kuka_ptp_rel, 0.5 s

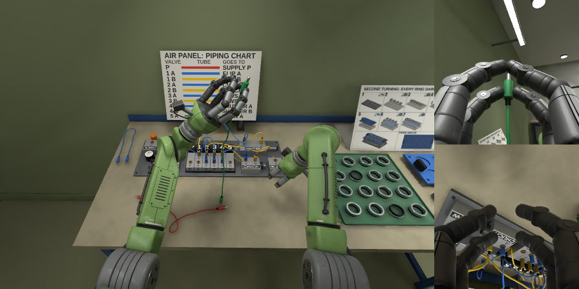R joints 10 -13 75 51 58 -126 -90, 559 -221 126, 23 19 -95, -63 78 0, 21, tips 18 -19 147, 18 18 147, -18 18 147, -18 -19 147. L joints -9 -6 61 53 151 -72 12, 563 -46 487, 18 -70 70, -95 -31 -7, 0, tips 18 6 146, 18 -7 146, -18 -9 147, -18 15 147. Torso joints 781. Base. Head 0 46. Camera 115 -1 749, 70 0 -72, 0 -100 0

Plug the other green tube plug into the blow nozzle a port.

R: PTP_REL {A1 0.43, A2 -1.55, A3 -0.77, A4 1.48, A5 -0.01, A6 0.23, A7 -3.26}
R: GRIP(20.9)
L: PTP_REL {A1 -2.24, A2 5.25, A3 -2.98, A4 -3.66, A5 0.31, A6 2.09, A7 -4.83}
L: GRIP(0.6)
